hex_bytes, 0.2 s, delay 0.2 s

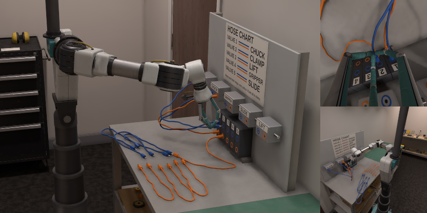R 237 916 2239, 27 96 12, 57 -26 78, 2, tips 0 -6 199, 10 6 197, -6 2 198. Base. Camera 1025, 0 34 94, 100 -1 0

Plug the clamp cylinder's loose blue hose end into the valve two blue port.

7F880A7FE800800800FFF800800800800800800800800800800800800
